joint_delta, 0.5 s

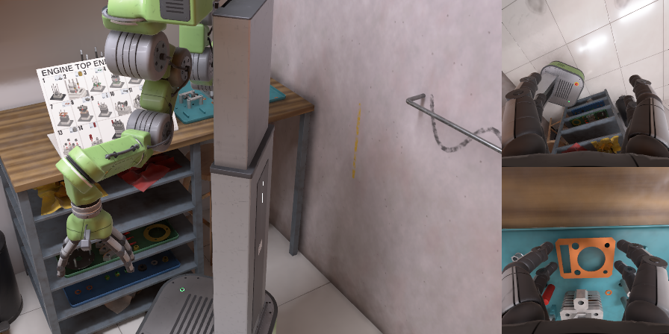R joints 86 -10 53 61 48 -137 -81, 95 -596 841, -7 7 -100, 70 72 0, 95, tips 18 -56 146, 18 55 147, -18 56 147, -18 -56 146. L joints 87 -59 90 79 126 141 -120, 95 469 925, 0 0 -100, 93 37 0, 126, tips 18 74 147, 18 -74 147, -18 -74 147, -18 74 147. Torso joints 735. Base. Camera -445 1278 1782, 20 -82 -54, -97 -25 2

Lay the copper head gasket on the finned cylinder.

R499505475506479531478501t500500500i500500499m500499500r500500499 L500499500501500500500500 B500500500
